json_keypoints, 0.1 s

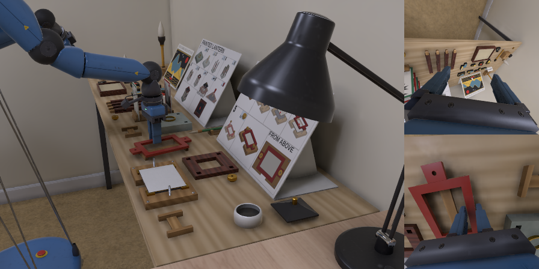R 567 -84 26, 0 0 -100, -25 97 0, 23. L 314 363 237, 35 59 -73, -23 81 54, 94. Base. Camera 443 -1344 541, 21 90 -37, 97 -23 -3
{"right": {"points": [567.0, -83.3, 146.2, 572.4, -104.3, 26.3, 561.7, -63.0, 26.2]}, "left": {"points": [271.5, 292.3, 324.3, 300.7, 409.0, 268.0, 326.4, 316.9, 205.9]}, "base": [0.0, 0.0, 0.000]}

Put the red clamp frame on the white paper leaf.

{"right": {"points": [566.9, -83.3, 146.5, 569.8, -93.5, 26.5, 564.6, -73.7, 26.5]}, "left": {"points": [271.5, 292.2, 324.3, 300.6, 408.9, 268.0, 326.4, 316.8, 205.9]}}
